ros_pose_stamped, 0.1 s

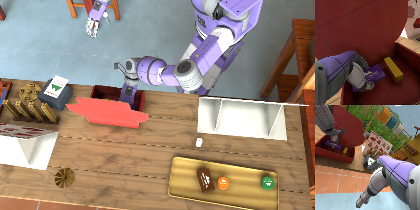R 430 -294 1006, 9 3 -100, 94 33 9, 96, tips 15 -12 123, 21 104 125, 4 106 125, -12 106 121. L 559 43 853, 15 -14 -98, -72 -69 -1, 42, tips 14 -19 124, 21 -76 126, 4 -76 125, -13 -76 121. Base. Camera 855 716 2142, -29 -39 -88, -78 62 -2
right_pose: {position: {x: 0.4303, y: -0.2941, z: 1.0064}, orientation: {x: 0.579, y: 0.814, z: 0.037, w: 0.028}}
right_gripper: {position: 0.0960}
right_thumb: {thumb_x: 0.0148, thumb_y: -0.0121, thumb_z: 0.1230}
right_index: {index_x: 0.0210, index_y: 0.1040, index_z: 0.1248}
right_middle: {middle_x: 0.0040, middle_y: 0.1064, middle_z: 0.1254}
right_ring: {ring_x: -0.0124, ring_y: 0.1064, ring_z: 0.1213}
left_pose: {position: {x: 0.5586, y: 0.0429, z: 0.8528}, orientation: {x: 0.915, y: -0.389, z: 0.096, w: 0.035}}
left_gripper: {position: 0.0422}
left_thumb: {thumb_x: 0.0145, thumb_y: -0.0186, thumb_z: 0.1242}
left_index: {index_x: 0.0209, index_y: -0.0755, index_z: 0.1256}
left_middle: {middle_x: 0.0044, middle_y: -0.0761, middle_z: 0.1250}
left_ring: {ring_x: -0.0126, ring_y: -0.0762, ring_z: 0.1215}
base: {forward: 0.0000, left: 0.0000, turn_left: 0.000}

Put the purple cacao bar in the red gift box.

right_pose: {position: {x: 0.4303, y: -0.2942, z: 1.0066}, orientation: {x: 0.579, y: 0.814, z: 0.037, w: 0.028}}
right_thumb: {thumb_x: 0.0149, thumb_y: -0.0122, thumb_z: 0.1231}
right_index: {index_x: 0.0211, index_y: 0.1059, index_z: 0.1248}
right_middle: {middle_x: 0.0041, middle_y: 0.1066, middle_z: 0.1254}
right_ring: {ring_x: -0.0124, ring_y: 0.1066, ring_z: 0.1212}
left_pose: {position: {x: 0.5576, y: 0.0412, z: 0.8162}, orientation: {x: 0.915, y: -0.390, z: 0.096, w: 0.039}}
left_gripper: {position: 0.0275}
left_thumb: {thumb_x: 0.0160, thumb_y: -0.0476, thumb_z: 0.1161}
left_index: {index_x: 0.0200, index_y: -0.0566, index_z: 0.1216}
left_middle: {middle_x: 0.0041, middle_y: -0.0672, middle_z: 0.1231}
left_ring: {ring_x: -0.0124, ring_y: -0.0724, ring_z: 0.1213}
base: {forward: 0.0000, left: 0.0001, turn_left: 0.000}
